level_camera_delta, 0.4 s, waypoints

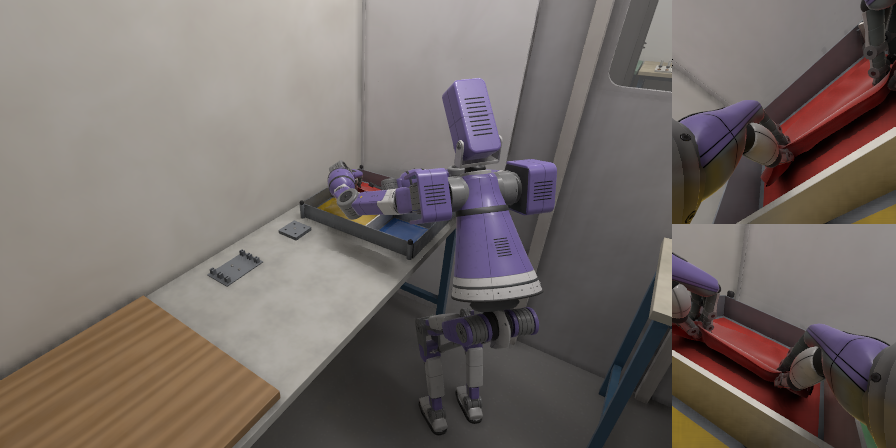R 216 923 1724, -13 91 40, 46 -30 84, 0, tips 14 38 126, 20 53 126, 4 53 126, -13 49 122. L 82 920 1825, 7 95 29, -58 27 -76, 0, tips 15 -39 125, 23 -53 126, 4 -51 125, -13 -49 122. Base. Camera 1760, -1 52 85, 100 2 0

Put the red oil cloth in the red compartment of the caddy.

R499498500500500500523t501490498i501513499m500512499r500516500 L499499499500500500524t500511499i498487499m500486501r500484500 B500500500
